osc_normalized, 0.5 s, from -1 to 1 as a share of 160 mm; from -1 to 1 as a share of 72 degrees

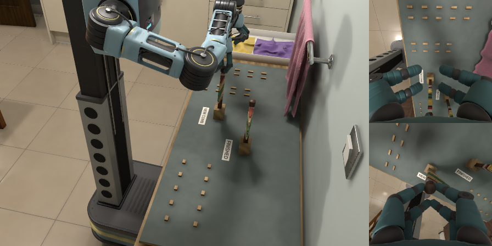R 348 66 245, 0 0 -100, 55 -84 0, 15, tips 18 -16 130, 19 15 130, -19 5 128, -19 -6 128. L 353 253 247, 0 0 -100, 100 6 0, 26, tips 19 21 109, 19 -21 109, -19 -21 109, -19 21 109. Base. Camera 527 -1064 976, -20 73 -66, 96 27 2

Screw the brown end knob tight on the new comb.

[-0.005, 0.006, 0.004, 0.000, 0.001, -0.024, 0.97, -0.001, -0.055, 0.024, 0.000, 0.114, 0.044, 0.000, 0.064, 0.039, 0.000, -0.076, 0.040, 0.000, 0.000, 0.000, 0.000, 0.000, 0.000, 0.52, 0.000, 0.000, 0.000, 0.000, 0.000, 0.000, 0.000, 0.000, 0.000, 0.000, 0.000, 0.000, 0.000, 0.000, 0.000]
